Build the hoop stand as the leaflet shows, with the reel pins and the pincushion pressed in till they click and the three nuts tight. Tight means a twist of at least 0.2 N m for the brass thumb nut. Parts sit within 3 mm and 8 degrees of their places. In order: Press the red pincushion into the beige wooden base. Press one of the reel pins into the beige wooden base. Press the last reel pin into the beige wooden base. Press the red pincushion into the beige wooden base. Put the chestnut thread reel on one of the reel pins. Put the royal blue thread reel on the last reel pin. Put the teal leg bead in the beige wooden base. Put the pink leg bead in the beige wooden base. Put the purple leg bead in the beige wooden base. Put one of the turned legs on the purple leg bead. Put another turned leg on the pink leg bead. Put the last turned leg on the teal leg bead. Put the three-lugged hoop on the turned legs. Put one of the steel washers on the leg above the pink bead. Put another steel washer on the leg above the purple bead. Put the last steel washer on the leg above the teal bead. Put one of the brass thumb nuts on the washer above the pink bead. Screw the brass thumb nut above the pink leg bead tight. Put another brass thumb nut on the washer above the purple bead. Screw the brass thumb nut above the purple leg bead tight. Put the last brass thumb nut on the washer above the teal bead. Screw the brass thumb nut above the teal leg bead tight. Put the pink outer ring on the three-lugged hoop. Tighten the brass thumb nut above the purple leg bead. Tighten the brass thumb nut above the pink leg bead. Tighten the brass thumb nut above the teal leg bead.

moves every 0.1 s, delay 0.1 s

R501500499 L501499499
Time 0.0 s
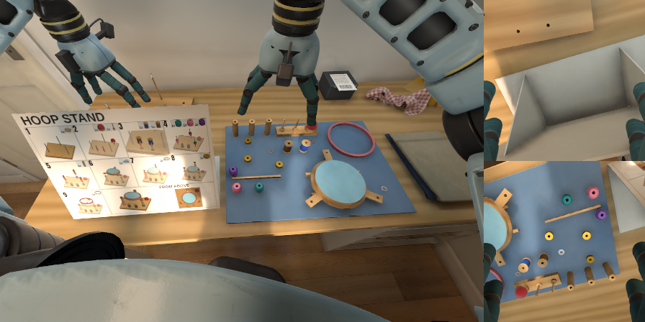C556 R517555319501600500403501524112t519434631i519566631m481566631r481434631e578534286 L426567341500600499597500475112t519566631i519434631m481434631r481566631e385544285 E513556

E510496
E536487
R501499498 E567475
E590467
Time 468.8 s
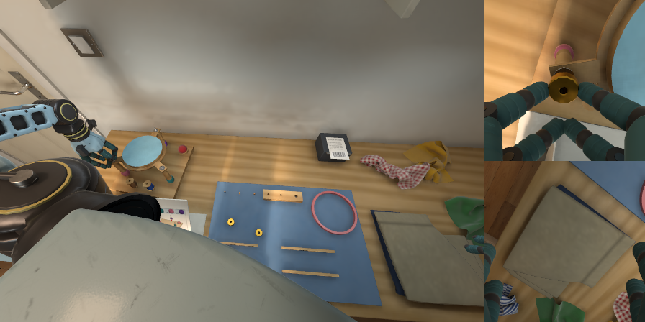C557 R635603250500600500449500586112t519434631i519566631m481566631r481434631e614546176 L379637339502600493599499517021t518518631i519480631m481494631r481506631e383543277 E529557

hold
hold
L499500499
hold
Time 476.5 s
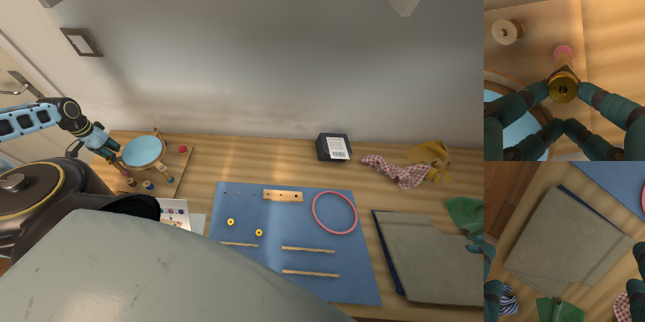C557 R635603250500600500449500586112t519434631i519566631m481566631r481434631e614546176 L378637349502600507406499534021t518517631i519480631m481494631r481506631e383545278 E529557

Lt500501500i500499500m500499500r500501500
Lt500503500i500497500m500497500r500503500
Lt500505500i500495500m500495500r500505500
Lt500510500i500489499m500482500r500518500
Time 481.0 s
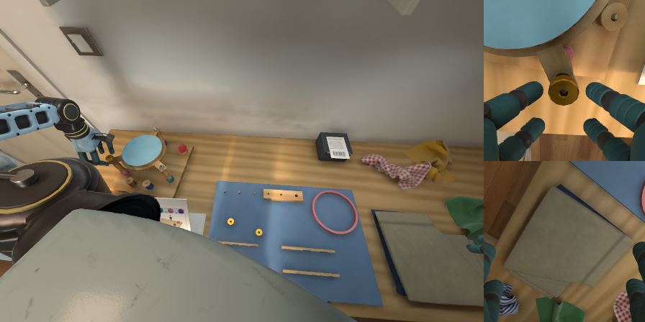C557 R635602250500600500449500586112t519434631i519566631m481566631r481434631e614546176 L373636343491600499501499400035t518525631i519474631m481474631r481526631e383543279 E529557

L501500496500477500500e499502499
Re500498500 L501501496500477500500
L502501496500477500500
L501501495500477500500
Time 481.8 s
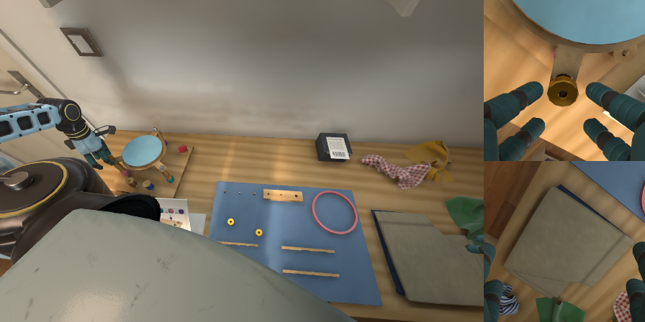C557 R635602250500600500449500586112t519434631i519566631m481566631r481434631e614546176 L374637341493600494556499417035t518525631i519474631m481474631r481526631e383544278 E529557

L502500496500477500500
L502501496500477500500
L502500497500477500500
L503500497500477500500
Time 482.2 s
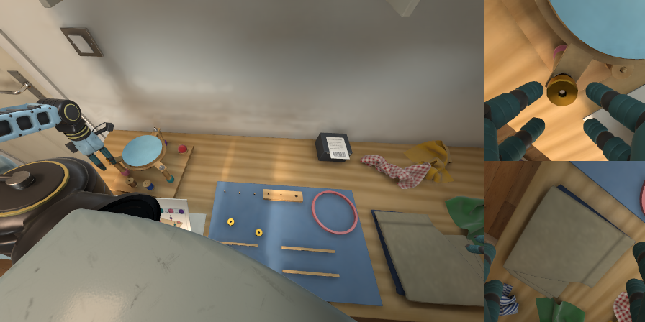C557 R635602250500600500449500586112t519434631i519566631m481566631r481434631e614546176 L375638340495600492577499436035t518525631i519474631m481474631r481526631e383544279 E529557

L503500498500477500500
L503500498500478500500
L503499498500478500500
L503499498500477500500
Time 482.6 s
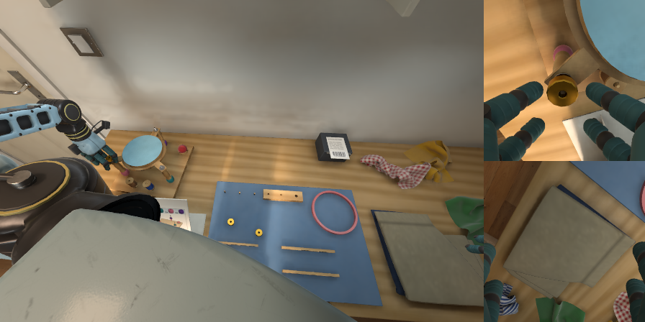C557 R635602250500600500449500586112t519434631i519566631m481566631r481434631e614546176 L376638339497600491592499460035t518525631i519474631m481474631r481526631e383544279 E529557

L503499498500477500500
L503499499500477500500
L504499499500477500500
L504499499500477500500
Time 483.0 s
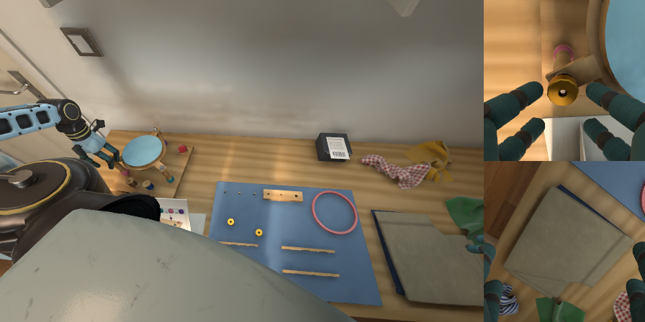C557 R635602250500600500449500586112t519434631i519566631m481566631r481434631e614546176 L378638339500600490599499489035t518525631i519474631m481474631r481526631e383543279 E529557

L504500499500478500500
L504500499500478500500
L504500499501481500500
L503499500501486500500e499503497
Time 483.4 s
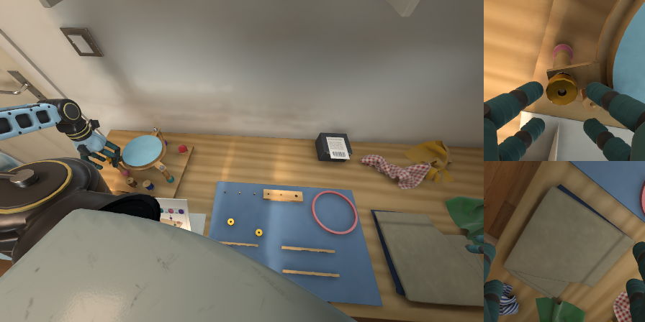C557 R635602250500600500449500586112t519434631i519566631m481566631r481434631e614546176 L379638339502600490599499517035t518525631i519474631m481474631r481526631e383543279 E529557

L501499500500492500500
hold
hold
hold
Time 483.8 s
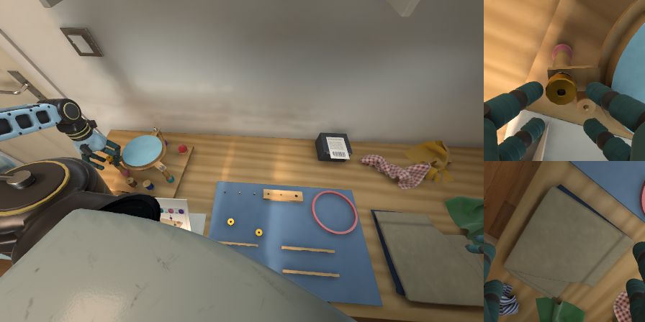C557 R635602250500600500449500586112t519434631i519566631m481566631r481434631e614546176 L380638340503600491596499526035t518525631i519474631m481474631r481526631e383544279 E529557

L499501498t500498500i500503500m500504499r500497500
L498501497t500495499i500508498m500509498r500492498
L498501497t500496500i500504500m500505500r500496500
Lt500496501i500504501m500504501r500496501
Lt500497501i500503501m500503501r500498501
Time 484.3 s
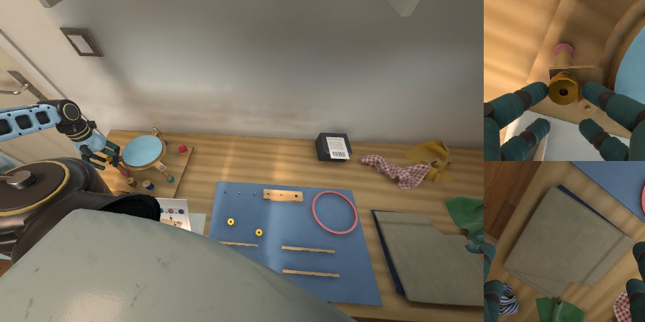C557 R635602250500600500449500586112t519434631i519566631m481566631r481434631e614546176 L379638339503600491596499526026t518522630i519479630m481480630r481521630e383544279 E529557

Lt500496500i500504500m500504500r500496500
Lt500495500i500501500m500505500r500495500
Lt500499500m500505500
Lm500505500r500496500
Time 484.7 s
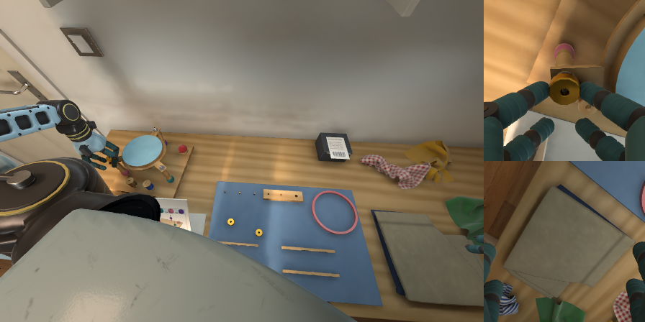C557 R635602250500600500449500586112t519434631i519566631m481566631r481434631e614546176 L379638339503600491596499526022t518519631i519480631m481484631r481517631e383544279 E529557

L499500499i500500499m500505500r500496500
Lm500505500r500496500
Lm500505500r500496500
Lm500505500r500496500
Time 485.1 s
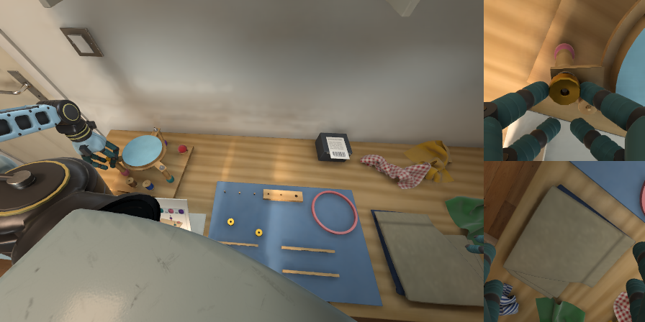C557 R635602250500600500449500586112t519434631i519566631m481566631r481434631e614546176 L379638339503600491596499526023t518519632i519480631m481490631r481513631e383544279 E529557

Li500499500m500505500r500496500
Lr500496500
Lr500495500
L499500499500503500500t500498499i500501500m500502499r500499499
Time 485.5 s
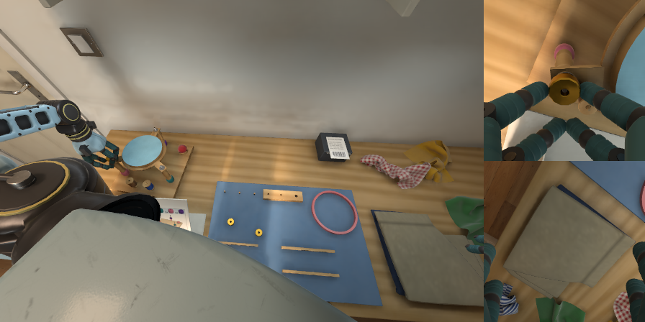C557 R635603250500600500449500586112t519434631i519566631m481566631r481434631e614546176 L379638339503600491596499526024t518519632i519479631m481494631r481509631e383544279 E529557

L499500499500508500500t500494498i500506498m500508496r500494497
L498500499500514500500t500491497i500512497m500513494r500489494
L497500499500518500500t500490497i500512496m500513493r500487494
L497499499500520500500i500513496m500513493r500487494
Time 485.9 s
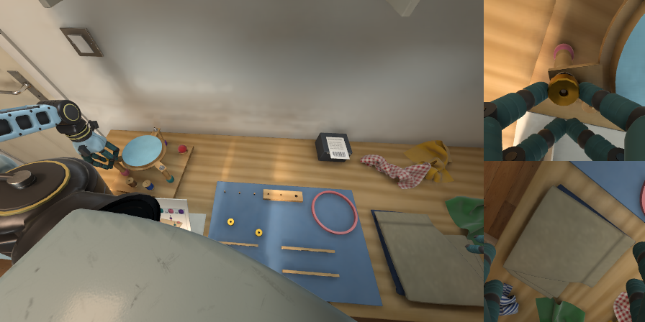C557 R635603250500600500449500586112t519434631i519566631m481566631r481434631e614546176 L379638339502600490599499515020t518517631i519481630m481496631r481508631e383544279 E529557

L497499499501521500500
L496499500501521500500
L496499500500521500500
L496499500500521500500
